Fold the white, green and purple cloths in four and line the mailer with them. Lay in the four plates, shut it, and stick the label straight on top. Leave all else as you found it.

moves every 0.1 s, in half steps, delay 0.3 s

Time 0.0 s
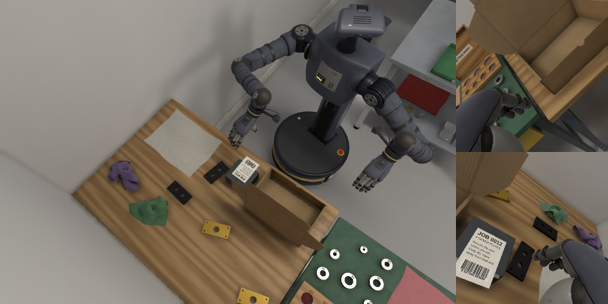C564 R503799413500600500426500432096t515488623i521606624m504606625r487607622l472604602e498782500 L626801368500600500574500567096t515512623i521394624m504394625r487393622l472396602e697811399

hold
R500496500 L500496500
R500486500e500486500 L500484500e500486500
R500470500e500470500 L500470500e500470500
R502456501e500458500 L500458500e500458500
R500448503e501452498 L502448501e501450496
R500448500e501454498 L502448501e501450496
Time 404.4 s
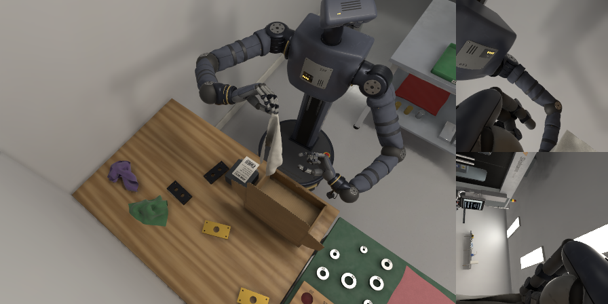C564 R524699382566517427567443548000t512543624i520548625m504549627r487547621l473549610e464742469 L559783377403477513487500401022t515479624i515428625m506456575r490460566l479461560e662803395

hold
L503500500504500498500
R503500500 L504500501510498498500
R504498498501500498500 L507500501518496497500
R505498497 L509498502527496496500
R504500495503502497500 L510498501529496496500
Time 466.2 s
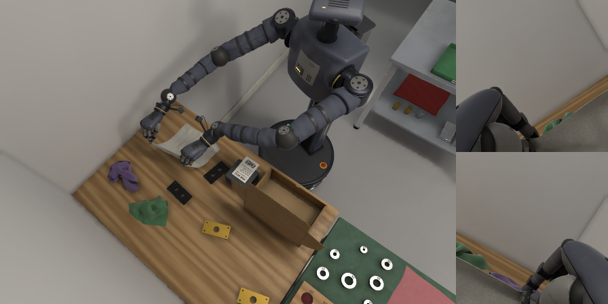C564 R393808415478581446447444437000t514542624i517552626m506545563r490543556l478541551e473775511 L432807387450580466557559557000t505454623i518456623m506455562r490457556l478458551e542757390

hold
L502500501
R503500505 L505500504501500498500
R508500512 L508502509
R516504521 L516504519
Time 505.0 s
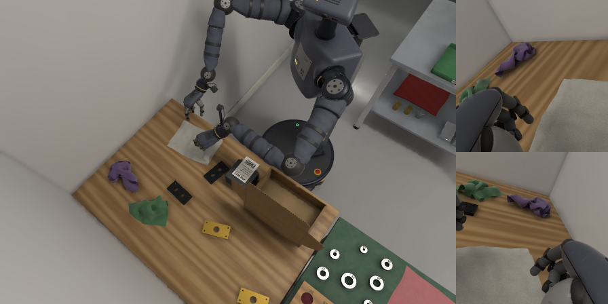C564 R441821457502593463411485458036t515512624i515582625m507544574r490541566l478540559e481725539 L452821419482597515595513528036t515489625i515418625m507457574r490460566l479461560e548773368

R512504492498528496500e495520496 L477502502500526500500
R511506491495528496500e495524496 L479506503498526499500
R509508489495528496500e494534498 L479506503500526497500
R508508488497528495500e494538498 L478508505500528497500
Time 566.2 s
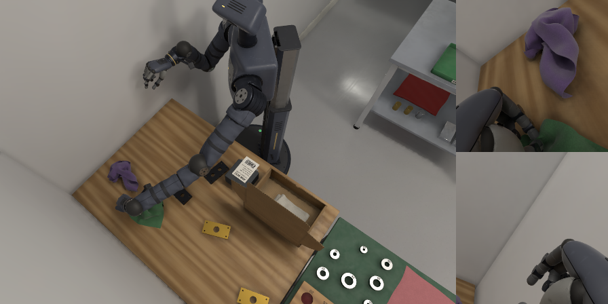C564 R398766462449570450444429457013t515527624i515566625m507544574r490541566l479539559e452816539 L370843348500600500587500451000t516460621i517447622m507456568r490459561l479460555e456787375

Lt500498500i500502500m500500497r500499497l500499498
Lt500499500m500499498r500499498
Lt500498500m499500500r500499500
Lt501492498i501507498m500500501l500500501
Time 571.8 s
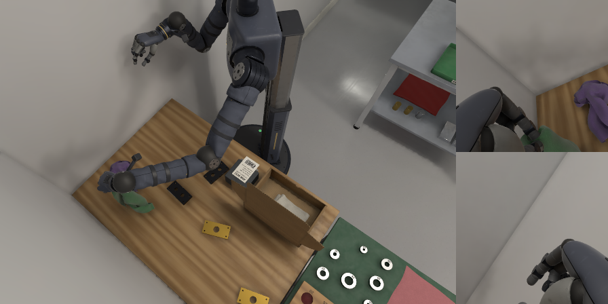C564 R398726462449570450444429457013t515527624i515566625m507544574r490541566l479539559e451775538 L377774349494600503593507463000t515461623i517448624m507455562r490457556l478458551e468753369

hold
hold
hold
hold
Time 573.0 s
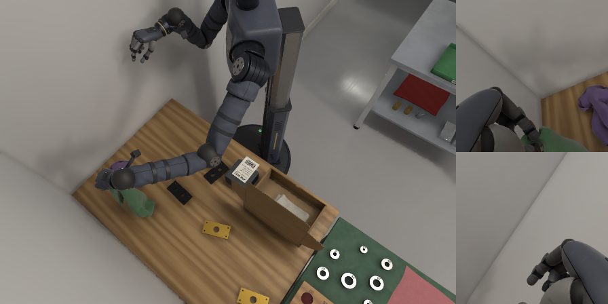C564 R398724462449570450444429457013t515527624i515566625m507544574r490541566l479539559e452773539 L380766349490599504593510465000t515461623i517448624m507455562r490457556l478458551e471751368

L515442507504494508500
L514444509502494510500
L512444510504494511500
L511446515504494511500
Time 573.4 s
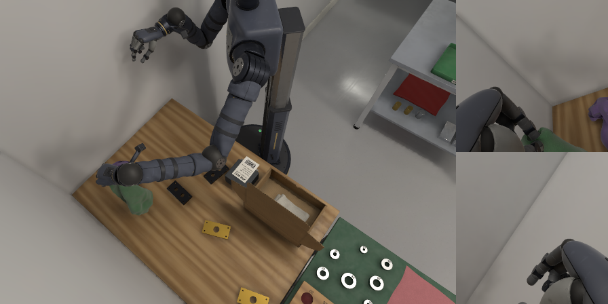C564 R398724462449570450444429457013t515527624i515566625m507544574r490541566l479539559e452773539 L384753349482598505594519471000t515461623i517448624m507455562r490457556l478458551e474751366

L510446519504492511500
L508448525504494511500
L505448528502494510500e489504509
L503448531502494510500
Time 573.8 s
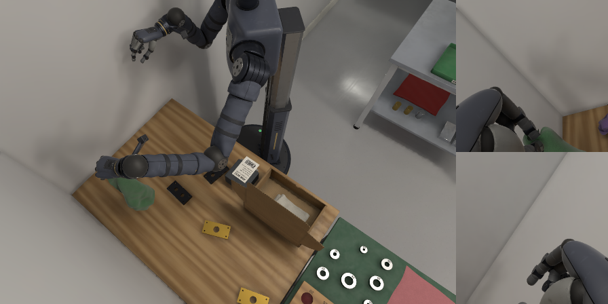C564 R398724462449570450444429457013t515527624i515566625m507544574r490541566l479539559e452773539 L386741352474596506593527476000t515461623i517448624m507455562r490457556l478458551e475751366

L500448534502494513500
L502450535502494513500
L503454537502494510500
L501468530502496507500
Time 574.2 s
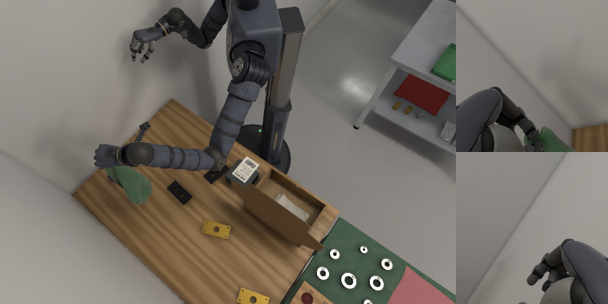C564 R398724462449570450444429457013t515527624i515566625m507544574r490541566l479539559e452773539 L387730358466594507592535481000t515461623i517448624m507455562r490457556l478458551e473752368

L500480518
L498490509500500503500
hold
hold
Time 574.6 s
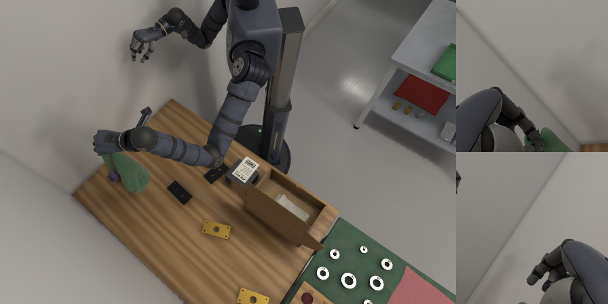C564 R398724462449570450444429457013t515527624i515566625m507544574r490541566l479539559e452773539 L387722364459591507590541485000t515461623i517448624m507455562r490457556l478458551e471752369

hold
hold
hold
hold
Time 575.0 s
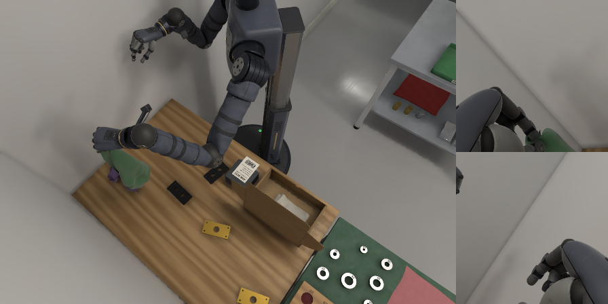C564 R398724462449570450444429457013t515527624i515566625m507544574r490541566l479539559e452773539 L386721365459591507589542485000t515461623i517448624m507455562r490457556l478458551e471752369

hold
hold
hold
hold
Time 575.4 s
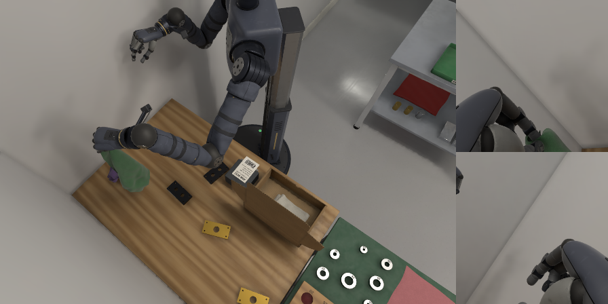C564 R398724462449570450444429457013t515527624i515566625m507544574r490541566l479539559e452773539 L386721365459591507590542485000t515461623i517448624m507455562r490457556l478458551e471752369

hold
hold
hold
hold
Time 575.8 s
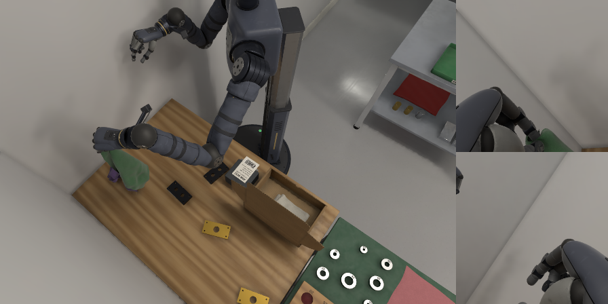C564 R398724462449570450444429457013t515527624i515566625m507544574r490541566l479539559e452773539 L386721365459591507590542485000t515461623i517448624m507455562r490457556l478458551e471752369

hold
hold
hold
hold
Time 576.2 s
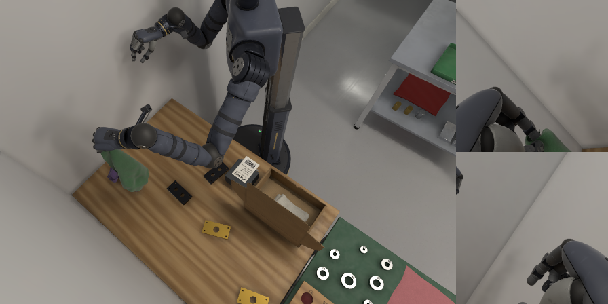C564 R398724462449570450444429457013t515527624i515566625m507544574r490541566l479539559e452773539 L386721365459591507590542485000t515461623i517448624m507455562r490457556l478458551e471752369

hold
hold
hold
hold
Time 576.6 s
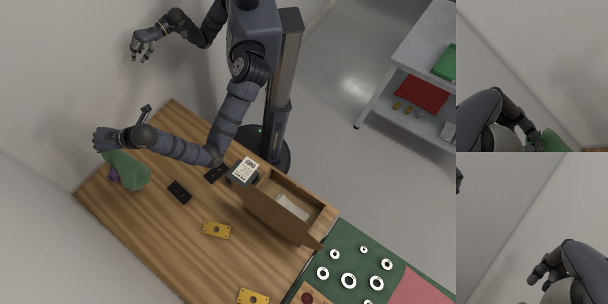C564 R398724462449570450444429457013t515527624i515566625m507544574r490541566l479539559e452773539 L386721365459591507590542485000t515461623i517448624m507455562r490457556l478458551e471752369

hold
hold
hold
hold
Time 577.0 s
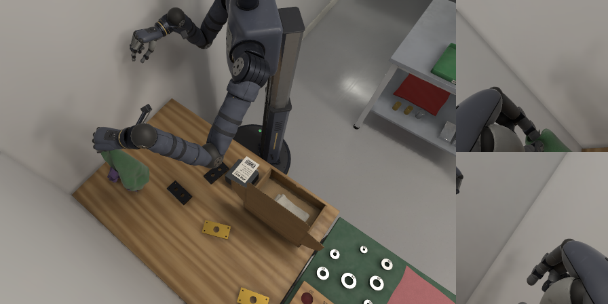C564 R398724462449570450444429457013t515527624i515566625m507544574r490541566l479539559e452773539 L386721365459591507590542485000t515461623i517448624m507455562r490457556l478458551e471752369

B499500500
B492500500
B481500500
B470500500
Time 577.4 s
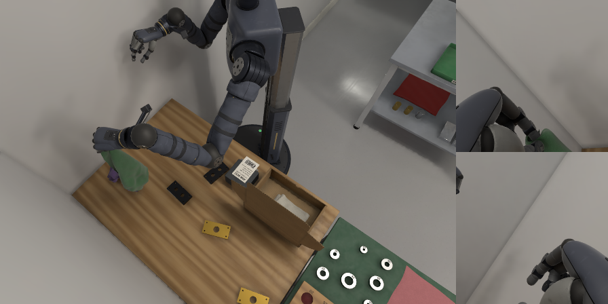C564 R398724462449570450444429457013t515527624i515566625m507544574r490541566l479539559e453773539 L386721365459591507590542485000t515461623i517448624m507455562r490457556l478458551e471752369

B459500500
B450500500
B443500500
L504498501 B438500500
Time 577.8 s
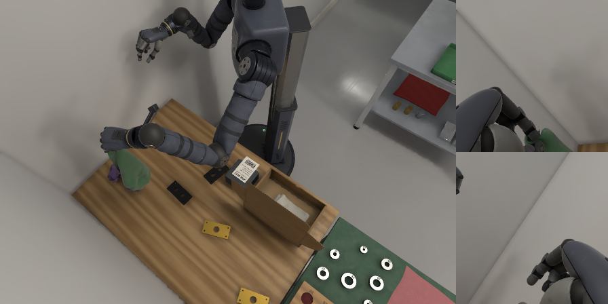C564 R409724463449570450443429457013t515527624i515566625m507544574r490541566l479539559e464773540 L397721366459591507590542485000t515461623i517448624m507455562r490457556l478458551e483752370

B434500500
B433500500
B435500500
B440500500
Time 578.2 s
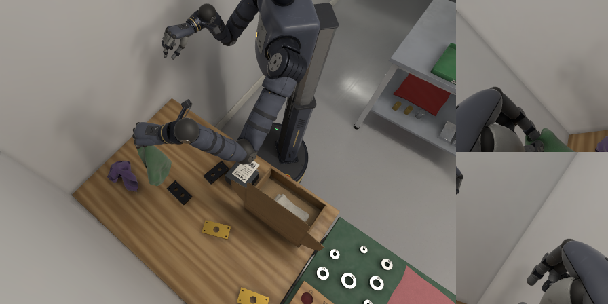C564 R436724466449570450444429457013t515527624i515566625m507544574r490541566l479539559e490773544 L424721370459591507590542485000t515461623i517448624m507455562r490457556l478458551e509752374

B446500500
B453500500
B462500500
B473500500
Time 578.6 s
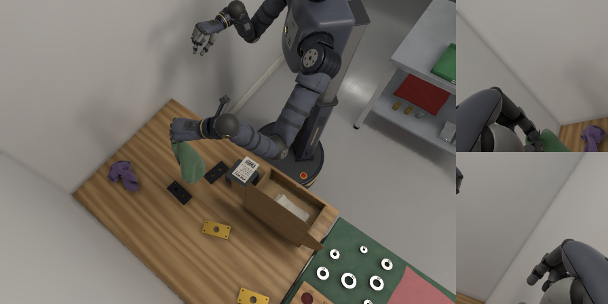C564 R463723470449570450444429457013t515527624i515566625m507544574r490541566l479539559e517773547 L452720373458591507589542485000t515461623i517448624m507455562r490457556l478458551e535752377

B485500500
hold
hold
hold
